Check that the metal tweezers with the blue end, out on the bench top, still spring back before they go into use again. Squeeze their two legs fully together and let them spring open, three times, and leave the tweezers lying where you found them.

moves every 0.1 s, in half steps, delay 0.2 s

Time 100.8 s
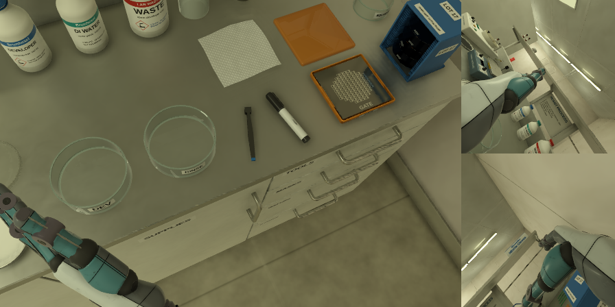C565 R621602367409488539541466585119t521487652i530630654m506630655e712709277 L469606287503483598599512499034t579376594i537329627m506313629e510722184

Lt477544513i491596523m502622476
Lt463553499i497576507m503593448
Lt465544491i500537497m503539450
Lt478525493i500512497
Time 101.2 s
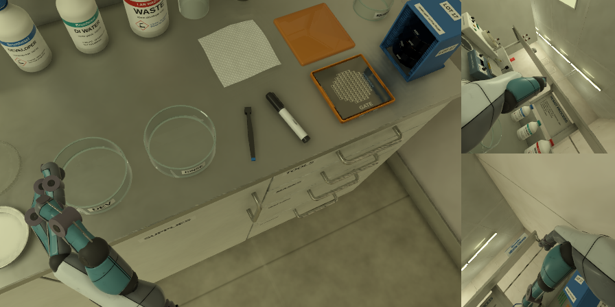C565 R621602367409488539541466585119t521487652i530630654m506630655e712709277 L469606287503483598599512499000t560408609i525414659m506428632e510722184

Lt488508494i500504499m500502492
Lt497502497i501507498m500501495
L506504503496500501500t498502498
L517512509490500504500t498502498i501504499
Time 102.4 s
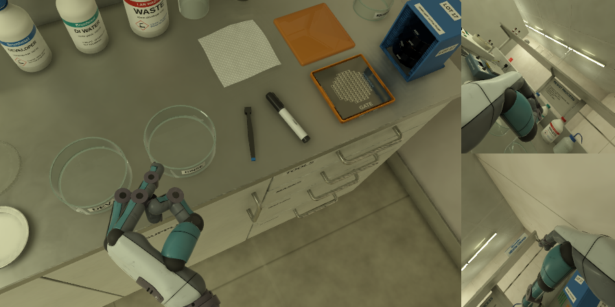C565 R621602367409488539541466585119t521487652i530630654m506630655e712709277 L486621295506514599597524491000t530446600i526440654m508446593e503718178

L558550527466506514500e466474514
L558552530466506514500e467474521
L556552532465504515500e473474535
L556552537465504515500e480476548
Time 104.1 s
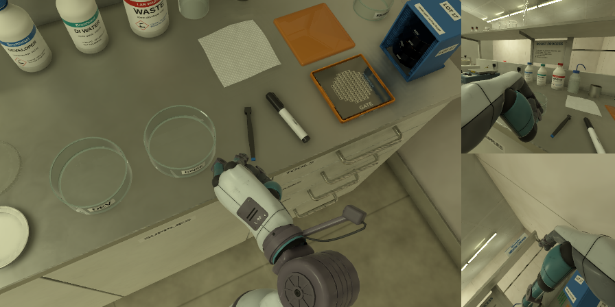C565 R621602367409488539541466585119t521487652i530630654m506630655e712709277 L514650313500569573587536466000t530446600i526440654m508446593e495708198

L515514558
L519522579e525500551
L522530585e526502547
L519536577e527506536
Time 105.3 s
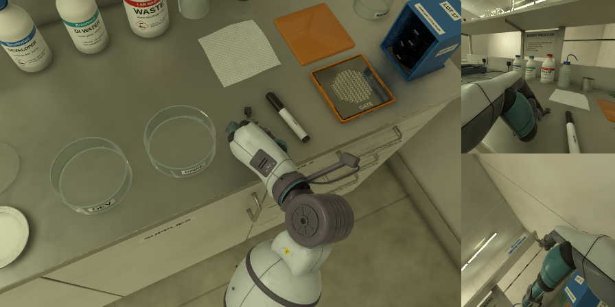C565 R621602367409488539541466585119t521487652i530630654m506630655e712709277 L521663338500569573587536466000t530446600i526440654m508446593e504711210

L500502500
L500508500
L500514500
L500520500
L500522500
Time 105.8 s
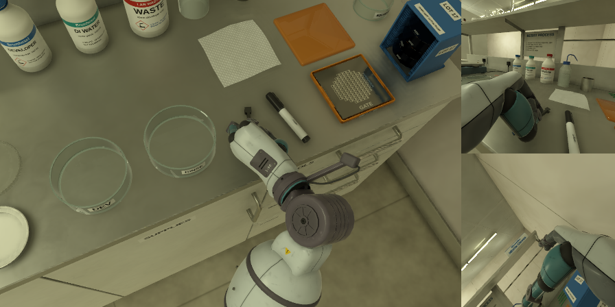C565 R621602367409488539541466585119t521487652i530630654m506630655e712709277 L521664338500569573587536466000t530446600i526440654m508446593e505711209

L500518500
L500510500
L499510501
hold
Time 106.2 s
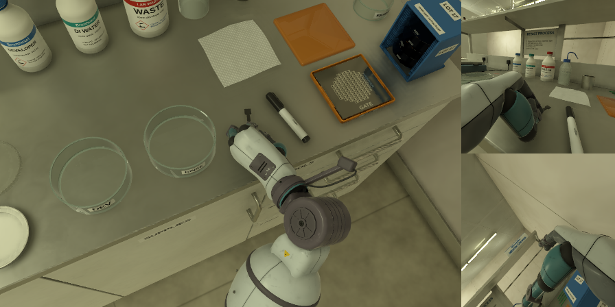C565 R621601366409488539541466585119t521487652i530630654m506630655e712709277 L521667338500568573586537466000t530446600i526440654m508446593e506713207

hold
L499502501
L499494501
L499486501e493490513
L500478500
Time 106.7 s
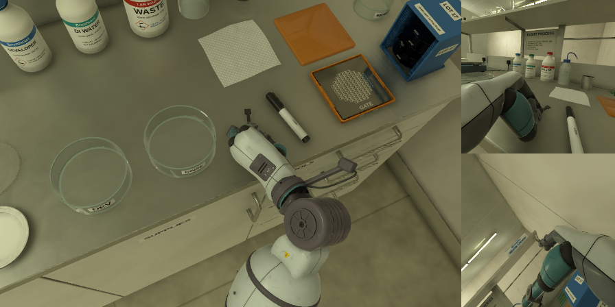C565 R621602366409488539541466585119t521487652i530630654m506630655e712709277 L521667338500569573586537466000t530446600i526440654m508446593e506713207

L500480500
L500490500
L500502500
L500512500
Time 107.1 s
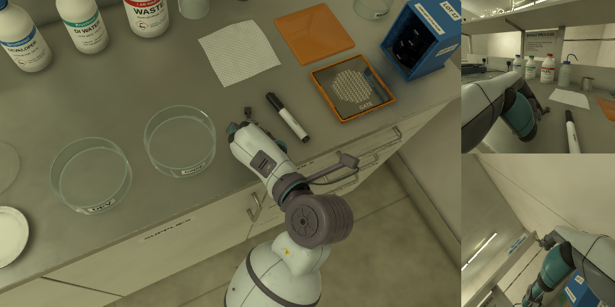C565 R621602367409488539541466585119t521487652i530630654m506630655e712709277 L521664338500569573587536466000t530446600i526440654m508446593e504711209

L500520500
L500522500
L500520500
L500514500
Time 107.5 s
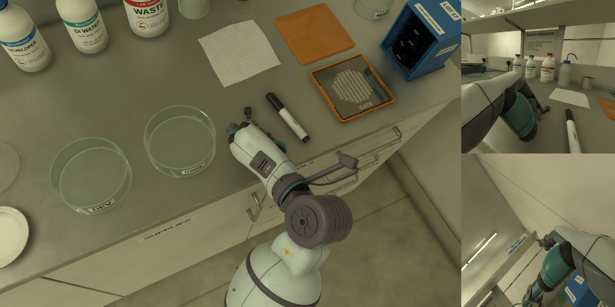C565 R621602367409488539541466585119t521487652i530630654m506630655e712709277 L521666338500569573586536465000t530446600i526440654m508446593e505712207

hold
L499510501
L499502501
L499494501e494492508
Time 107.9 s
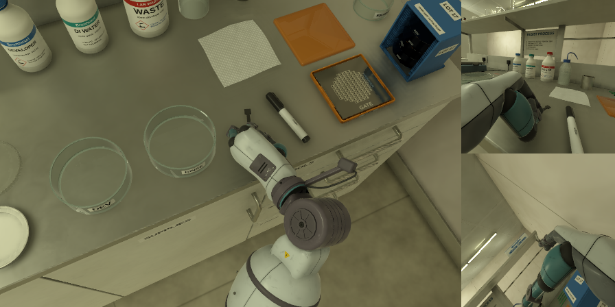C565 R621601366409488539541466585119t521487652i530630654m506630655e712709277 L521667338500568573586537466000t530446600i526440654m508446593e506713207

L499486501e493488513
L500478500i500501500
L500482500
L500490500
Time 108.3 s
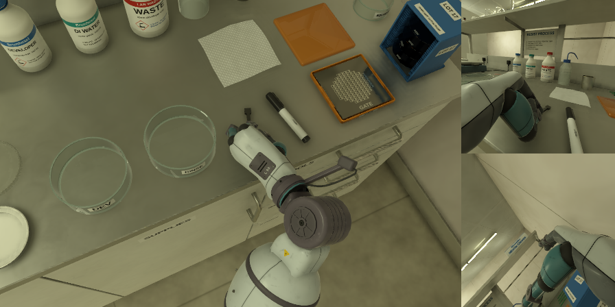C565 R620602367409488539541466585119t521487652i530630654m506630655e712709277 L521665338500569573586537466000t530446600i526440654m508446593e505711209

L500502500
L500512500
L500520500
L500522500
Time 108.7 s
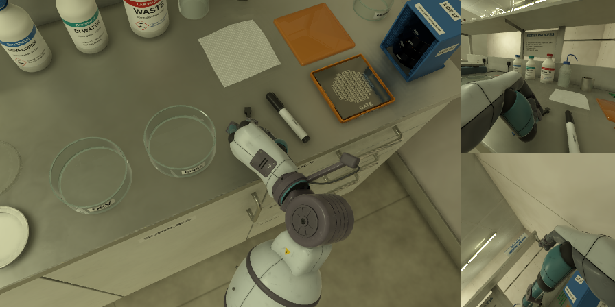C565 R621602367409488539541466585119t521487652i530630654m506630655e712709277 L521664338500569573587536465000t530446600i526441653m508446593e505711209

L500520500
L500514500
hold
hold
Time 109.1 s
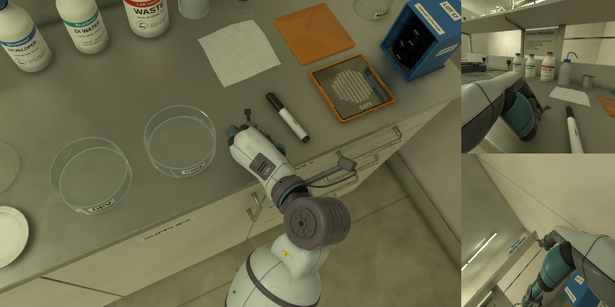C565 R621601366409488539541466585119t521487652i530630654m506630655e712709277 L521667338500568573586537466000t530446600i526440654m508446593e506713207

hold
L499502501
L497490500e493490510
L497472497e489484517
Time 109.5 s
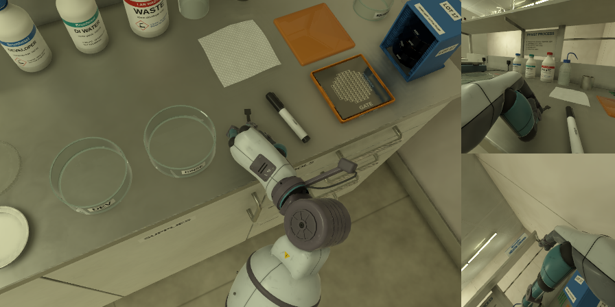C565 R621601366409488539541466585119t521487652i530630654m506630655e712709277 L521667338500568573586537466000t530446600i526440654m508446593e506713207

L497452489i500502499e486480523
L495438472i500501500e483480520
L489432455i500499500e479478513
L484436440e473478498
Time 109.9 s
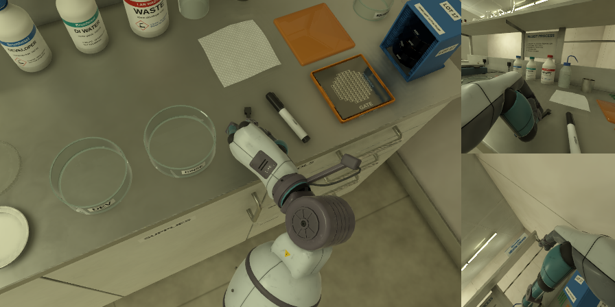C565 R621602367409488539541466585119t521487652i530630654m506630655e712709277 L520658335500569573586537466000t530446600i526442653m508446593e503709210

L481444429e469482486
L478452421e468486473
L478462418e469488466
L479472422e472490460
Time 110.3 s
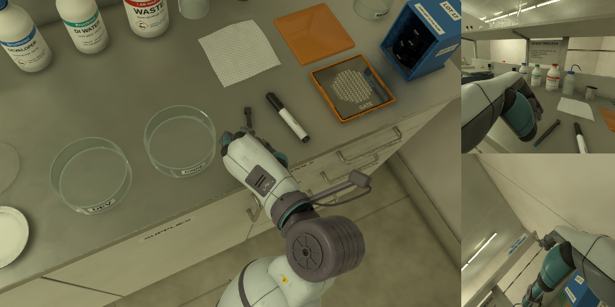C565 R621602367409488539541466585119t521487652i530630654m506630655e712709277 L516646321500568573587537466000t530446600i526440653m508446593e497706207

L484480432e478494463
L488488450e483496472
L493494467
L496498484
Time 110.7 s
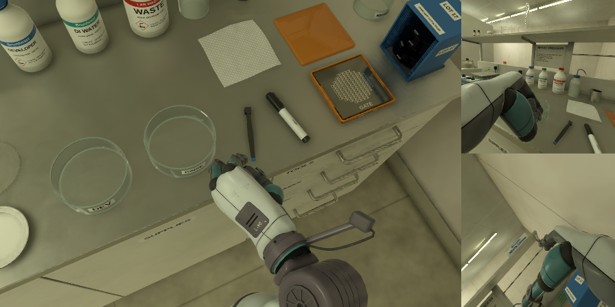C565 R621601366409488539541466585119t521487652i530630654m506630655e712709277 L513641306500568573586537466000t530446600i526440653m508446593e492704200

hold
hold
hold
Lt500499502i499496501
R500500500 L500500500t499502521i498479505m500498513
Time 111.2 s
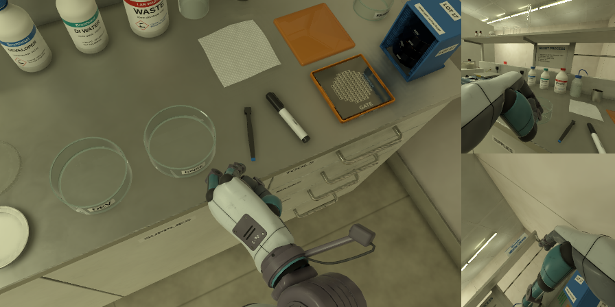C565 R621602367409488539541466585119t521487652i530630654m506630655e712709277 L512641304500569573587536466000t530446600i526440653m508446593e491704198

Lt495523546i500456505m499486538
Lt493551549i502445501m498452556
Lt493563530i504453496m498429545
Lt497542509i505471495m499439521
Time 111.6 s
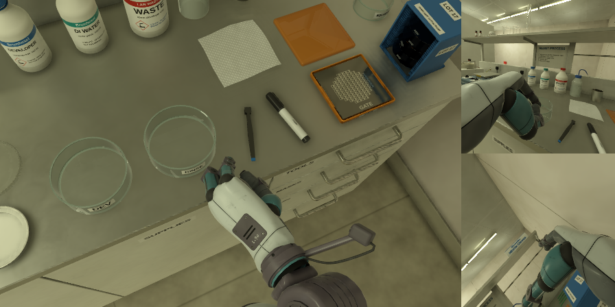C565 R621602367409488539541466585119t521487652i530630654m506630655e712709277 L512641304500569573587536466030t525466645i525399659m507432633e491704198

Lt499522498
Lt500509498m500489499
hold
hold
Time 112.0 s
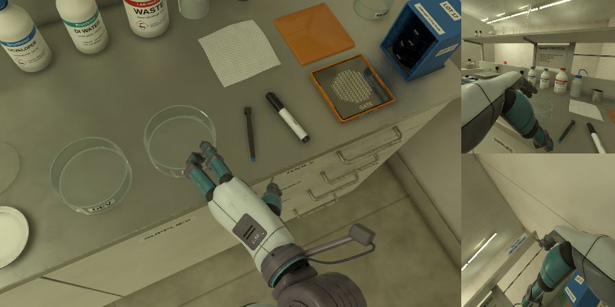C565 R621602367409488539541466585119t521487652i530630654m506630655e712709277 L512641304500569573586536466119t522511653i530370653m506371654e491704198

hold
hold
hold
hold
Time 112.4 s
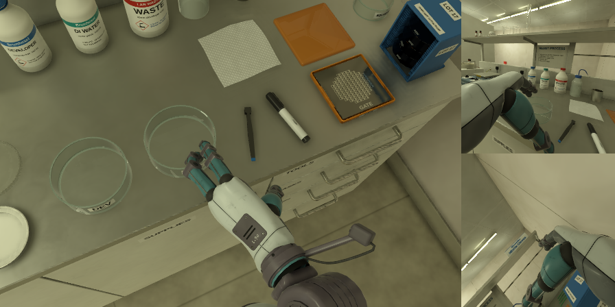C565 R621602367409488539541466585119t521487652i530630654m506630655e712709277 L512641304500569573587536466119t522514652i530370653m506370654e491704198

hold
hold
hold
hold
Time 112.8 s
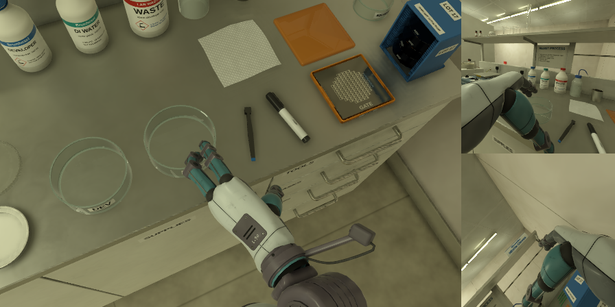C565 R621602367409488539541466585119t521487652i530630654m506630655e712709277 L512641304500569573587536466119t522514652i530370653m506370654e491704198

done
